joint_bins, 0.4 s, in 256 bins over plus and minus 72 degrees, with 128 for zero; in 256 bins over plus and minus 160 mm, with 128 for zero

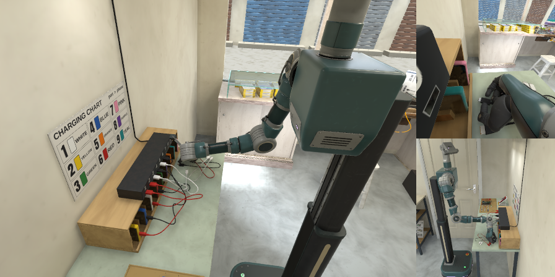R joints 10 14 -16 75 -31 -86 143, 502 -334 -3, 47 -23 -85, -44 -90 0, 7, tips 18 31 106, 18 63 108, 6 43 74, -10 40 66, -21 39 60. Torso joints 905. Base. Camera 286 590 731, 8 -84 -54, -99 -12 3

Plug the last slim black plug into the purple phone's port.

127 128 127 127 127 129 129 20 128 128 128 128 128 128 128 128 128 127 128 127 128 129 128 128 128 128 128
